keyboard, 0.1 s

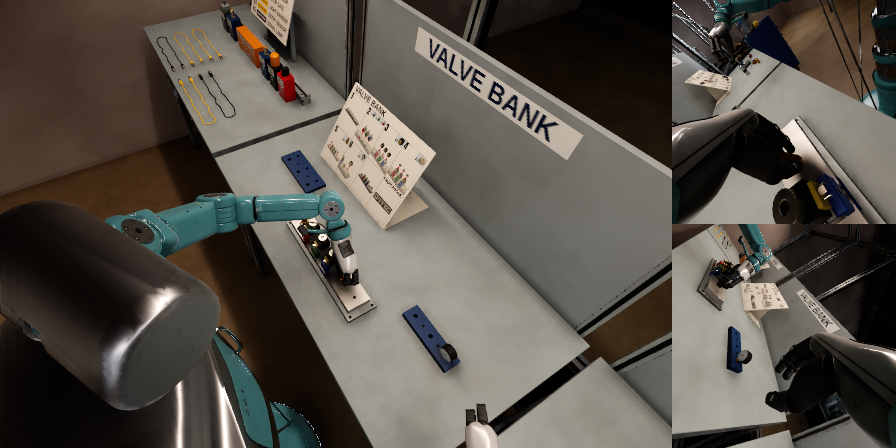R 275 804 120, 35 85 41, 1 -44 90, 30, tips 15 24 125, 24 69 125, 6 69 125. L 27 917 518, -1 100 1, -50 -1 87, 12, tips 20 -33 124, 23 -61 125, 6 -59 125. Base. Camera 977, 0 79 61, 100 0 0

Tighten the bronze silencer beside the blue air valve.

L> q11 z13 thumb -2 2 0 index 0 -4 0 middle 0 -5 0
